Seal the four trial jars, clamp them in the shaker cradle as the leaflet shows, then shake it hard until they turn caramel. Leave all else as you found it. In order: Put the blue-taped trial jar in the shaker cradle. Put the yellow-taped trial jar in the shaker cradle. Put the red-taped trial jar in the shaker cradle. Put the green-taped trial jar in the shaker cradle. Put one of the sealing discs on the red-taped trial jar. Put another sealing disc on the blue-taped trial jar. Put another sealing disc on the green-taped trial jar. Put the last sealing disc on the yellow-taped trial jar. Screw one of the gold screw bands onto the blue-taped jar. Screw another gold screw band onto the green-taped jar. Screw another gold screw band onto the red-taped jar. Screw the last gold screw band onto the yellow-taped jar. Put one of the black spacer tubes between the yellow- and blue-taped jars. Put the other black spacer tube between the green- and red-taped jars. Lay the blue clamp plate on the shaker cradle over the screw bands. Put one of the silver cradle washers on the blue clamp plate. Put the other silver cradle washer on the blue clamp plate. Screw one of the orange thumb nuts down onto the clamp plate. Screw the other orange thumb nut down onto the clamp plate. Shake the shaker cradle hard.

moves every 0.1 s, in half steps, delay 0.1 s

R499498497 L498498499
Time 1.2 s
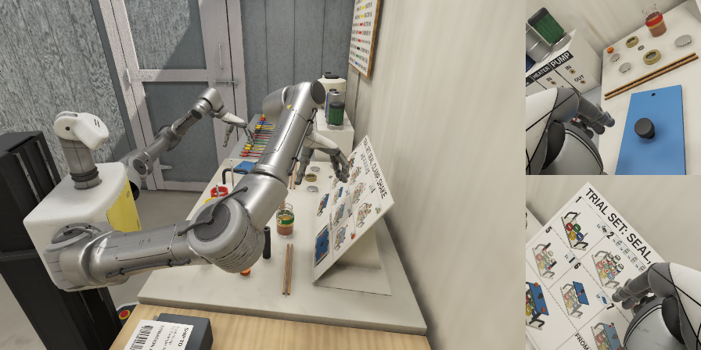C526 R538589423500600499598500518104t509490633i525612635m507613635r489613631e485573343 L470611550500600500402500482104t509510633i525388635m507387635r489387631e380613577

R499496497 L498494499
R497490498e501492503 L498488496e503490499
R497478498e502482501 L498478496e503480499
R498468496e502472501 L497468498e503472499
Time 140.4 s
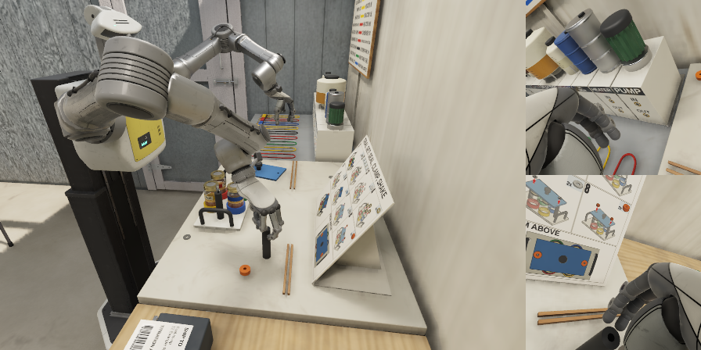C526 R501620405499600500568500427035t514525634i526575636m507576635r489544571e451514364 L522589562501600499427500432061t512488634i525411636m506411635r489457571e453504609

R496512500t501503500i500495500m500495500
Rt501503500i500495500m500495500
R498500500t501503500i500494500m500495500
Rt501504500i500494500m500495500
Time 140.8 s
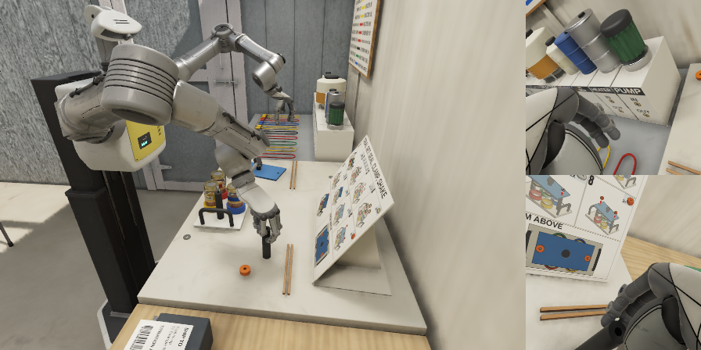C526 R501622405500600500568500427025t515528634i526569636m507570635r489544571e453516365 L522589562501600499427500432061t512488634i525411636m506411635r489457571e453504609

Ri500494500m500495500
Rt501504500i500494500m500495500
Rt500499500i499499499m500495500
Ri499500499m500495500
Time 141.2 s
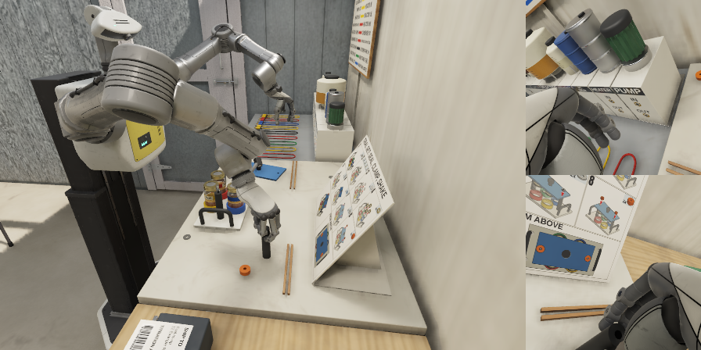C526 R501622405500600500568500427017t515530634i526564636m507564635r489544571e453516365 L522589562501600499427500432061t512488634i525411636m506411635r489457571e453504609

Rt500504499i499496499m500499499
Rt501512498i499493499m500498499r500500498
R496490500t502515497i499492498m500498498r500500497
R497466504t501513497m500496498r500500497
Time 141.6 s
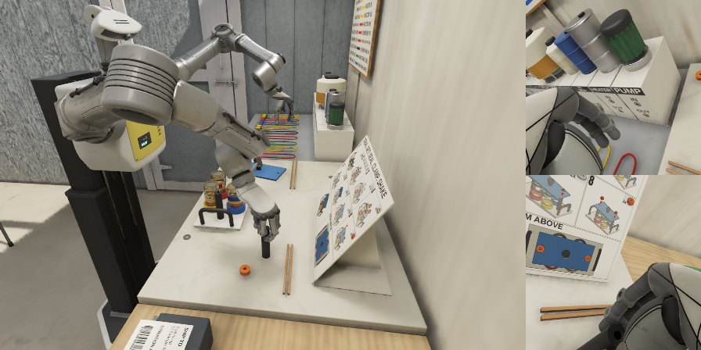C526 R501622405500600500568500427016t515530634i526563636m507562635r489544570e453516365 L522589562501600499427500432061t512488634i525411636m506411635r489457571e453504609

R492444519500496500500t501513497i498491497m500495498r500500497
R481430545500492500500t501513497i498490497r500500497
R470430566500488500500t501514497m499495498r500500497
R466436583500484500500t501515496i498489497r500500497e511458541
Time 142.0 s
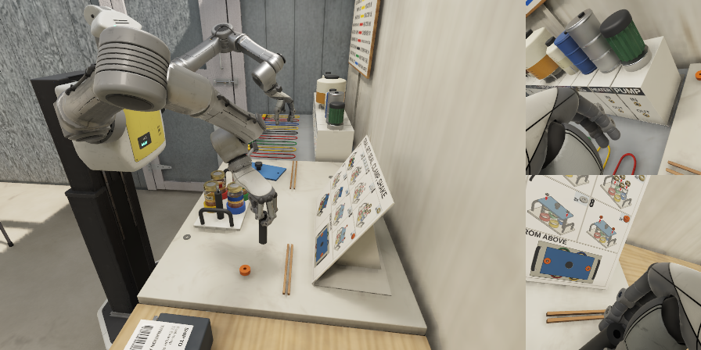C526 R499611411500600500571500429015t515531634i526563636m507562635r489544566e451510365 L522588562501600500427500432061t512488634i525411636m506411635r489457571e453504609

R467444589500484500500t502517495i498489496m499494497r500501497e518460550
R469450593500482502500t502517495r500501497e523464556
R469454593500482502500t502517495
R467454593500482500500t502517495i498488496r500501498
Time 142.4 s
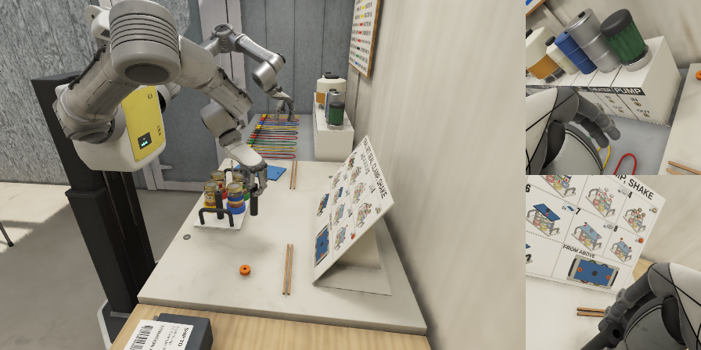C526 R493601427500600500578500437014t515531634i526563636m506561635r489544563e453502375 L522589563501600499427500432061t512488634i525411636m506411635r489457571e453504609

R464456595500482500500t502516495m500495498
R464460595500482502500t502516495i497488496r500501499
R463464593502482502500t502516496r500501499
R465468593502482500500t502516496e515474573
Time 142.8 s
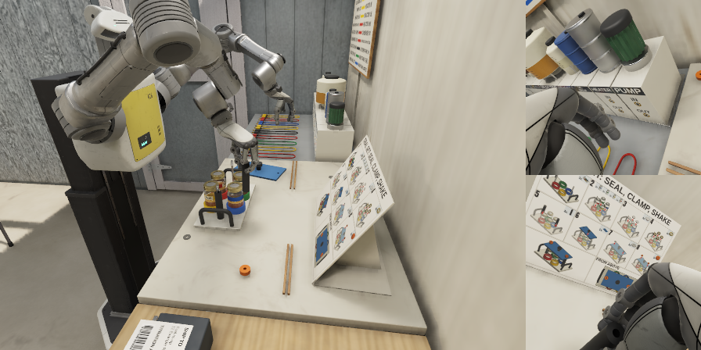C526 R485591450500600499586500449014t515531634i527563636m507561635r489546561e458495389 L522589563501600499427500432061t512488634i525411636m506411635r489457571e454504609

R466470595502480500500t502516496e514474579
R466468595500480500500t502517495
R464466595500482502500t502517495
R462470596502482502500t502517495
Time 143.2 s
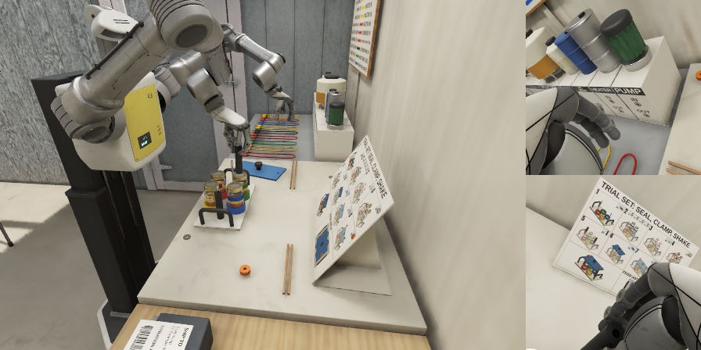C526 R478584470500600499592499461014t515531634i526563636m507561635r489546560e461489405 L522589563501600499427500432061t512488634i525411636m506411635r489457571e454504609

R462476599502480500500t502517495m500496498
R462488599502480500500t502516495i497487495
R465502587502482500500t502516495e504502580
R475520560502488500500t502516495
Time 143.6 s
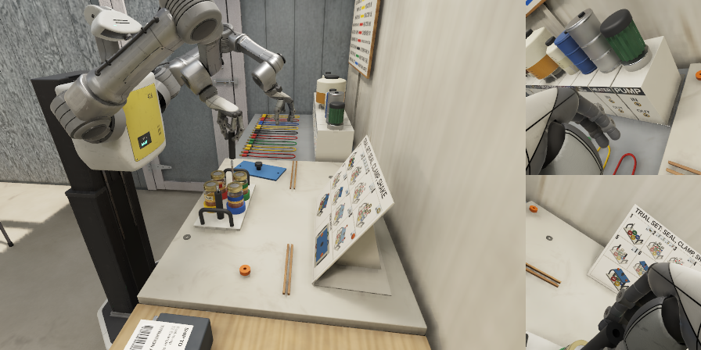C526 R471581491500600499597500474014t515531634i526563636m507561635r489546560e462487423 L522589563501600499427500432061t512488634i525411636m506411635r489457571e454504609

R486526532502492500500t502517495
R493516511t502517495
Rt502517495
Rt502516496
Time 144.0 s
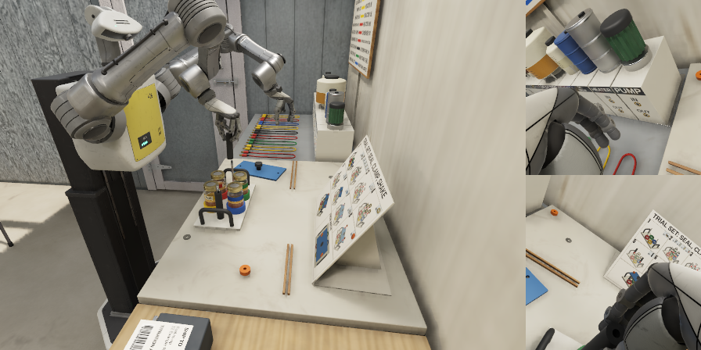C526 R468585498500600499598500479014t515531634i526562636m507561635r489546560e463489433 L522589563501600499427500432061t512488634i525411636m506411635r489457571e454504609

Rt502516496
Rt502517496m500497499
Rt502517495
R500500496506500499500t502517495
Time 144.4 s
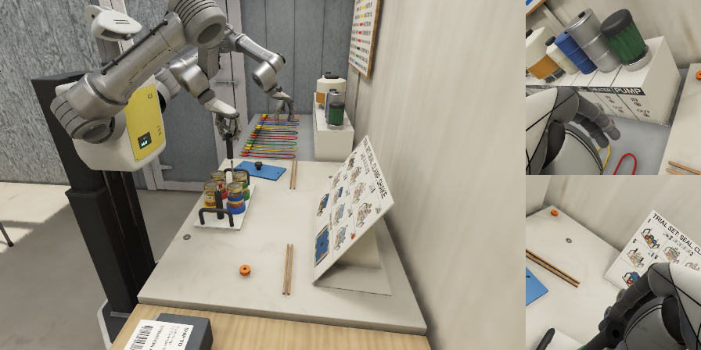C526 R468585498500600500598500479014t515531634i526562636m507561635r489546560e463489433 L522589563501600499427500432061t512488634i525411636m506411635r489457571e454504609

R501500494512500497500t502517495
R499498494510500497500t502516495
Rt502516496
Rt502516496
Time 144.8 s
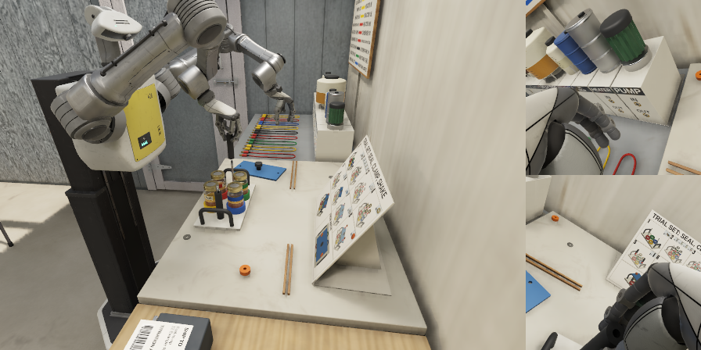C526 R469585497501600505598500479014t515531634i526563636m507562635r489546560e464489430 L522589562501600499427500432061t512488634i525411636m506411635r489457571e454504609

Rt502516496
Rt502517495
R500504498t502517495
R500510498500500498500t502517495
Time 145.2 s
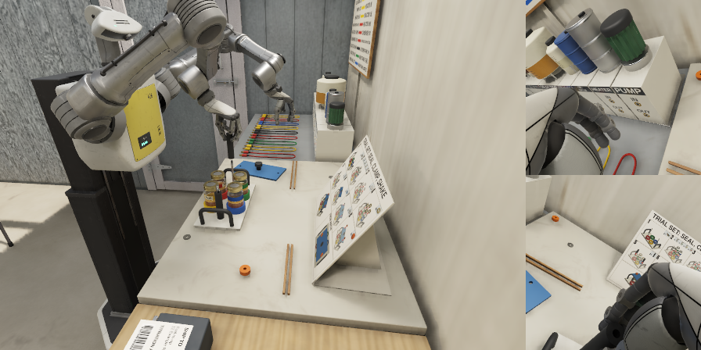C526 R469585498501600505598500479014t515531634i526563636m507562635r489546560e464489430 L522589563501600499427500432061t512488634i525411636m506411635r489457571e454504609

R500514498t502516495
R498512498t502516496i498486495
R498512500t502516496
R498514498t502516496
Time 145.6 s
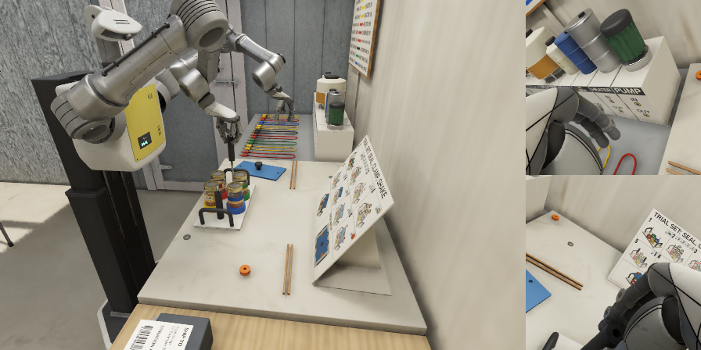C526 R469587498502600505598499479014t515531634i527562636m507561635r489546560e464491432 L522589563501600499427500432061t512488634i525411636m506411635r489457571e454504609

R498514498t502516495
Rt502516495
Rt502516495m500499500
Rt502516496
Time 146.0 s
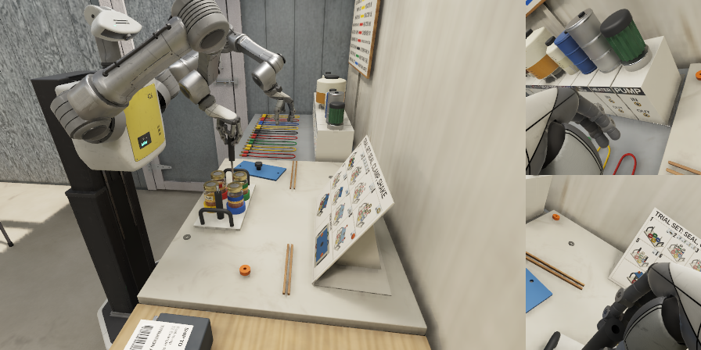C526 R469589498502600505598499479013t516532634i528562636m507560634r489546560e465492432 L522589563501600499427500432061t512488634i525411636m506411635r489457571e454504609

R496504497
R496498497
R498490496
R498484496t502516496i495485494m500499500
R498478496
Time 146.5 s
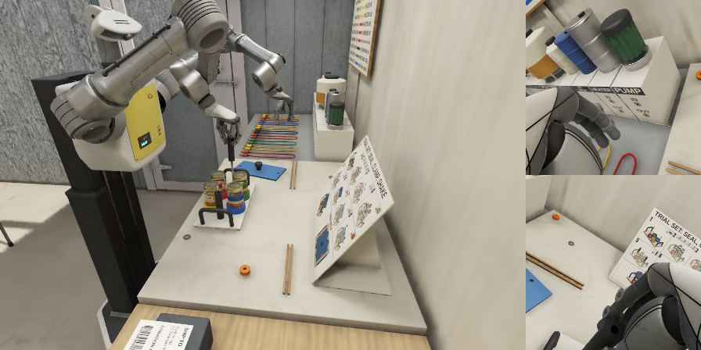C526 R469588498502600505598499479013t515532634i528562636m507560635r489546560e465491432 L522589563501600499427500432061t512488634i525411636m506411635r489457571e454504609

R498484496
R498492498
hold
hold
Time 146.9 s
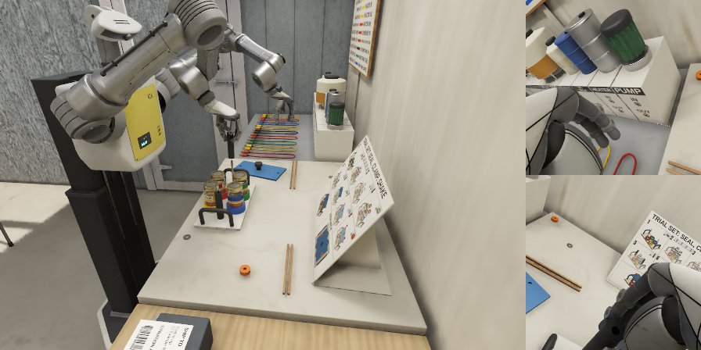C526 R469585497502600505598499479014t515531634i526563636m507560635r489546560e464490431 L522588562501600499427500432061t512488634i525411636m506411635r489457571e454504609

R495506495506500497500
R493512491510500497500
R495508493508500497500
R498502496
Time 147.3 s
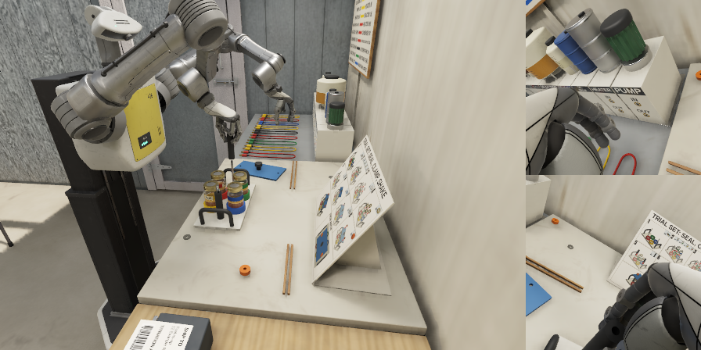C526 R469587497503600508598499479014t515531634i526563636m507560635r489546560e464490430 L522589563501600499427500432061t512488634i525411636m506411635r489457571e454504609

hold
hold
R496504499
R496510497
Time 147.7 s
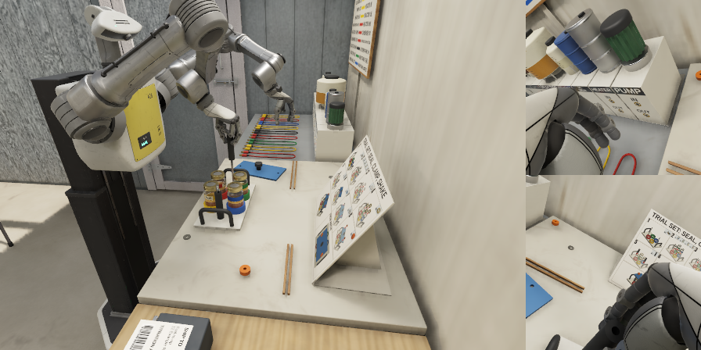C526 R469587497504599510598498479014t515531634i526563636m507560635r489546560e465491430 L522589563501600499427500432061t512488634i525411636m506411635r489457571e454504609

R496514497
R498514496
R498508496
hold
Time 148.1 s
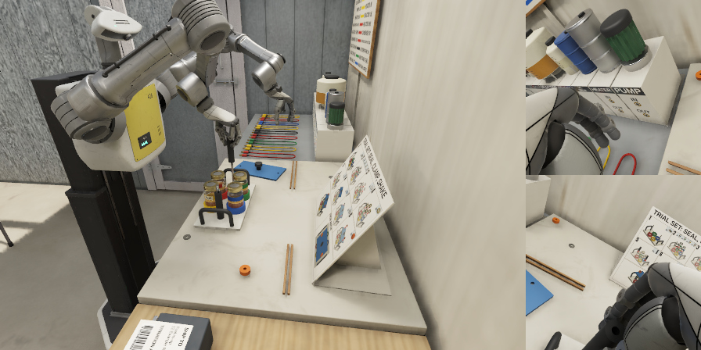C526 R469590497504599510598498479014t515531634i526563636m507560635r489546560e466492431 L522589563501600499427500432061t512488634i525411636m506411635r489457571e454504609

hold
R498526498e508514513
R498554498
R498578498
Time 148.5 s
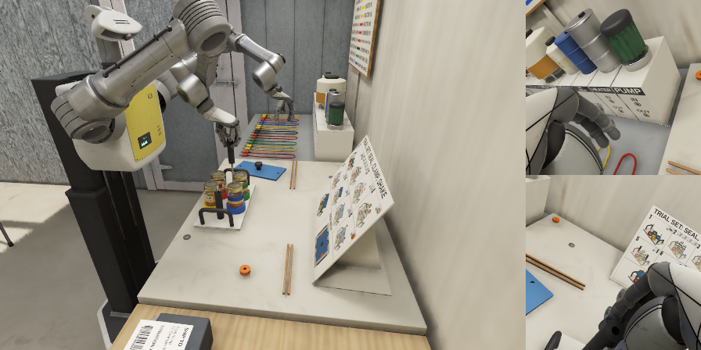C526 R469592496504599510598498479014t515531634i526562636m507560635r489546560e466493432 L522588562501600499427500432061t512488634i525411636m506411635r489457571e454504609

R498588496
R496590497
R496582499
R496564499
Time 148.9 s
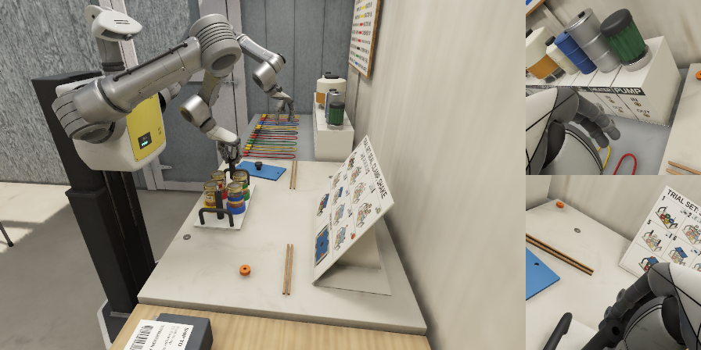C526 R469610496504599510598498479014t515531634i526562636m507561635r489546560e472506439 L523589563501600499427500432061t512488634i525411636m506411635r489457571e454504609

R496546499
R496522499
R496506499
hold
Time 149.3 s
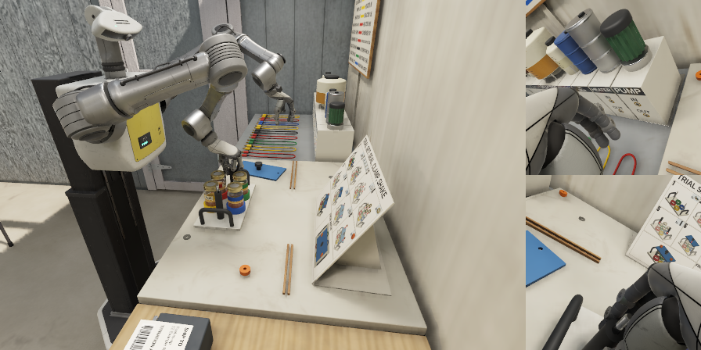C526 R469620497504599510598498479014t515531634i526563636m507561635r489546560e474514443 L522589563501600499427500432061t512488634i525411636m506411635r489457571e454504609

hold
Rt501508498i499493498m500499500 L485514492502492500500t499504500i500496500m500496500
R498498498t500499500i500499500m500499500 L470534484502482500500
Ri500501500m500501500 L454552473500472500500
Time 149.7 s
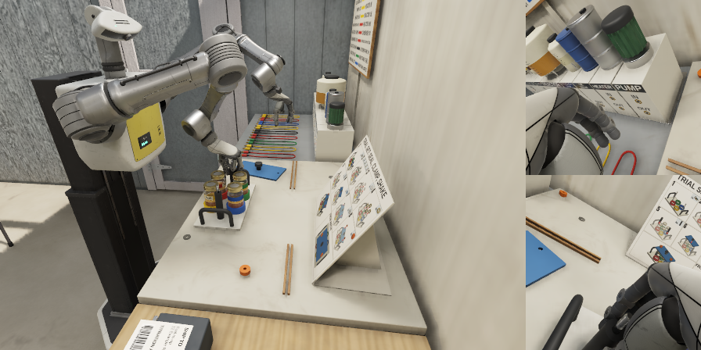C526 R469620497504599510598498479014t515532634i526563637m507561636r489546560e474514443 L521591562501600500429500429065t512489634i525409636m506409635r489457571e454504609

R498494498t500499500 L448560468500466500500e553512457
R496472497i499501500m500502500 L443564465500462500500
R497446492t500499500m500502500 L443564465500462500500
R504428467t499496500i499504499m500505500r500500501 L441566465500462502500
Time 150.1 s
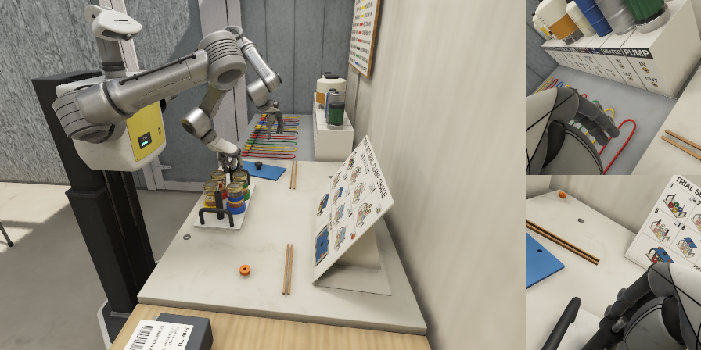C526 R469617496504599510598498479018t515530634i526566637m507562636r489546560e474513442 L510604556501600500449500414069t512492634i525407636m506407635r489457571e464507601

R510426438498500500500t499493500i500512499m500511500r500498505 L441566465500462502500
R519444413t499491500i500513499m500513500r500499506e479442394 L441566461500462502500
R524464400498500502500m500511500r500499506 L445562461500464500500
R525478394498500502500r500499506 L454552470500470500500
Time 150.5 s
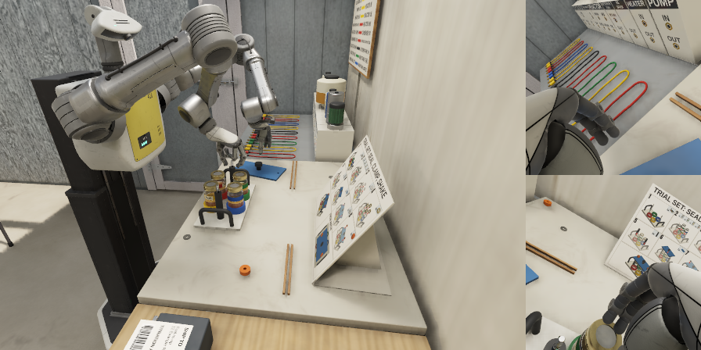C526 R471605486504600509598498479034t514524635i525575636m507572636r489545564e470500427 L500616549501600500471500404069t512492634i525407636m506407635r489457571e476516591

R525484394496500500500t500500499m500503500 L465538480500478502500
R523486394496502500500t500502500r500499503 L479520491500488502500
R521484397496502500500r500500502e449482385
R521484393496504502500r500500501e439484387 L496498499e503498494
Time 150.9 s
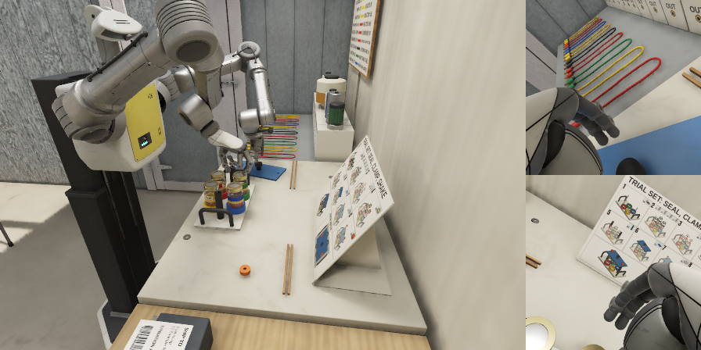C526 R478601461503600507598499479041t514521634i525579636m507579636r489544570e464496401 L493625545500600500488501401069t512492634i525407636m506407635r489457571e482523585

R523484392496508502500t500501500e434488391 L498498498
R523482392498518502500e435494403
R523480396498526502500e438496421
R524482398496532502500
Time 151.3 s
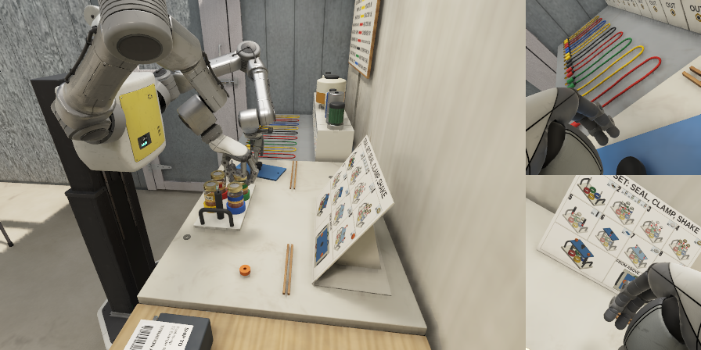C526 R483598438502600506595500470040t514523634i525579636m507579636r489544571e450493379 L493625545500600500487500401069t512492634i525407636m506407635r489457571e482523584

R523484394496532502500
R523484394496532500500
R525484392496532500500
R525484392496534502500e450508458
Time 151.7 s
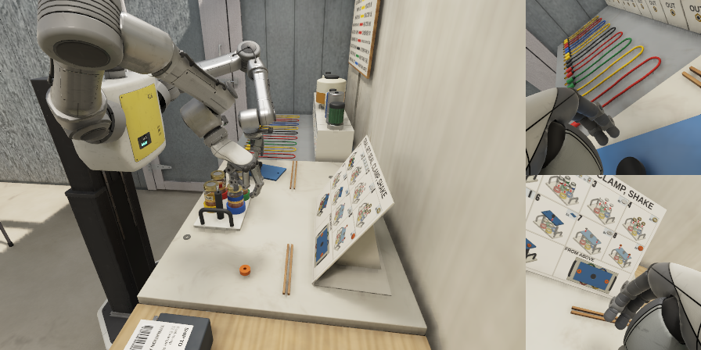C526 R487595419501600504588501452040t514523634i525579636m507579636r489544571e437493364 L493625545500600500487500401069t512492634i525407636m506407635r489457571e482523584

R525484390496532502500e453508464
R525482394496532500500e460510467
R523484396496532500500e468512474
R521486397496532500500e475512481
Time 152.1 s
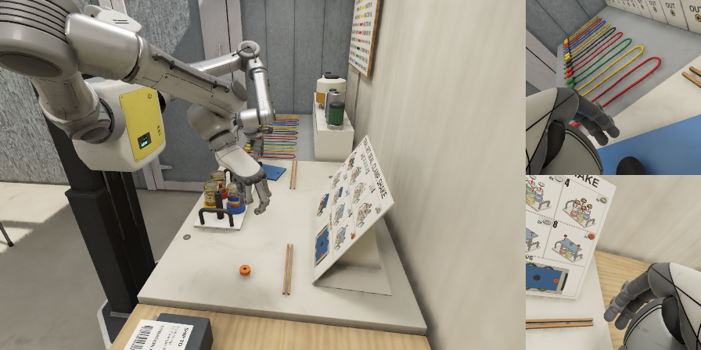C526 R493591393500600503572502431040t514523634i525579636m507579636r489544571e426495354 L493625545500600500487500401069t512492634i525407636m506407635r489457571e482523584

R522486401496532500500
R518488419496526500500
R511492440496518500500
R504494469498510500500
